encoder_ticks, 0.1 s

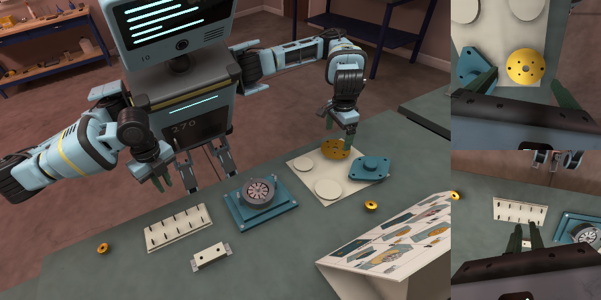R joints 128 46 -79 128 -73 100 -118, 378 -175 173, 0 0 -100, -38 93 0, 16. L joints 137 86 -106 123 92 -91 114, 384 421 78, 0 0 -100, -98 22 0, 110. Torso joints 381. Base. Camera 883 -105 676, -72 18 -67, 37 91 -16
3510,2573,1152,3502,1212,3185,700,16,3609,3028,839,3450,3096,1014,3350,110,381,0,0,2048

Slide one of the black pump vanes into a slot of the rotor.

3505,2574,1149,3505,1206,3181,706,16,3609,3027,839,3450,3097,1014,3351,110,381,0,0,2048
